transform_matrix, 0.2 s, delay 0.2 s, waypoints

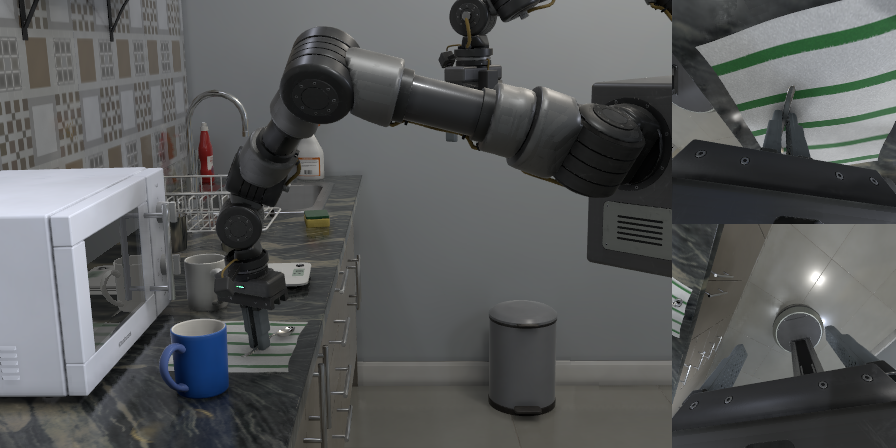R 454 53 321, 0 0 -100, 0 -100 0, 110. L 524 509 16, 4 -14 -99, 96 27 0, 8. Camera -552 1252 482, 74 -63 -21, -65 -76 -3
right matrix: 1.000 0.001 -0.001 0.454 0.001 -1.000 -0.001 0.053 -0.001 0.001 -1.000 0.321; gripper: 0.110
left matrix: -0.268 0.963 0.038 0.524 0.953 0.270 -0.136 0.509 -0.141 0.000 -0.990 0.016; gripper: 0.008

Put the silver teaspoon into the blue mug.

right matrix: 1.000 0.001 0.000 0.454 0.001 -1.000 -0.001 0.053 0.000 0.001 -1.000 0.321
left matrix: -0.278 0.960 0.039 0.524 0.950 0.280 -0.135 0.509 -0.140 0.000 -0.990 0.036; gripper: 0.000
